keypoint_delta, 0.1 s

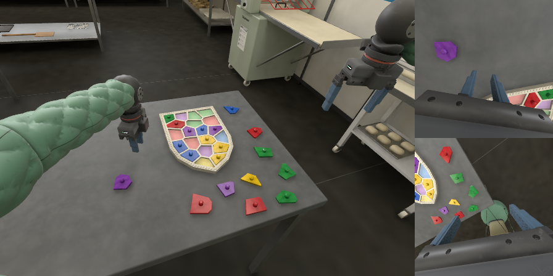R 401 308 471, 0 100 0, 100 0 3, 110. L -196 540 509, 0 100 0, 12 0 99, 32. Base. Camera 615, 5 69 72, 100 -8 0

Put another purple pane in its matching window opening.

R500500500 L490504467491501500508500500 B500500500
